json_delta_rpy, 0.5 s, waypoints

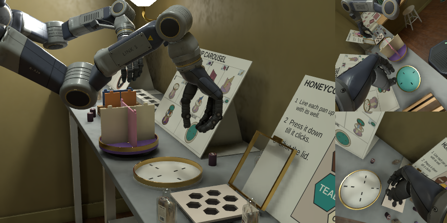R 588 -321 150, -27 -2 -96, 96 5 -27, 15, tips 15 32 124, 21 62 126, 4 62 125, -13 63 121, -28 65 109. L 490 161 178, 1 -1 -100, -1 100 -1, 16, tips 15 -31 124, 21 -62 125, 4 -62 125, -13 -63 122, -27 -65 109. Base. Camera 317 -1242 431, 21 94 -25, 98 -22 0

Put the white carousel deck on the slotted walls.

{"right": {"position": {"x": 36.6, "y": 49.6, "z": -82.4}, "rotation": {"roll": -0.7, "pitch": 5.0, "yaw": -5.2}, "thumb": {"thumb_x": -0.1, "thumb_y": -0.2, "thumb_z": 0.0}, "index": {"index_x": 0.0, "index_y": 0.1, "index_z": 0.0}, "middle": {"middle_x": 0.0, "middle_y": 0.5, "middle_z": 0.0}, "ring": {"ring_x": 0.0, "ring_y": -0.6, "ring_z": 0.0}, "little": {"little_x": 0.1, "little_y": 0.1, "little_z": 0.0}}, "left": {"position": {"x": 2.3, "y": 126.1, "z": 1.2}, "rotation": {"roll": 0.4, "pitch": 0.5, "yaw": 0.5}, "thumb": {"thumb_x": 0.8, "thumb_y": -0.9, "thumb_z": 0.1}, "index": {"index_x": 0.0, "index_y": -0.1, "index_z": 0.0}, "middle": {"middle_x": 0.0, "middle_y": 0.4, "middle_z": 0.2}, "ring": {"ring_x": 0.0, "ring_y": -0.3, "ring_z": 0.0}, "little": {"little_x": 0.1, "little_y": -0.1, "little_z": 0.0}}}
